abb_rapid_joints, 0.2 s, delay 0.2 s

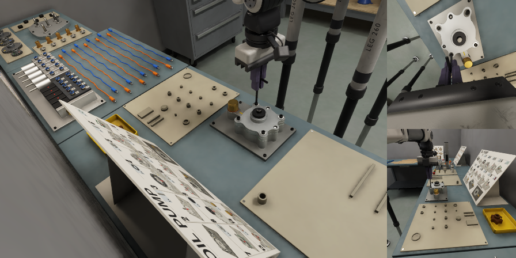R joints 48 99 -81 136 -76 91 -2, 544 115 124, -2 -2 -100, 100 1 -2, 4. Torso joints 584. Base. Camera 923 521 527, -28 -65 -71, -85 51 -13
MoveAbsJ [47.9,99.1,-81.0,135.7,-76.3,90.8,-2.4], vmax, fine, tool0;
g_MoveTo 4.4;
Set_torso [584.4];
Set_base [0.0,0.0,0.0];

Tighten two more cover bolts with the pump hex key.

MoveAbsJ [47.7,98.4,-80.7,135.7,-76.7,91.6,-10.4], vmax, fine, tool0;
g_MoveTo 0.0;
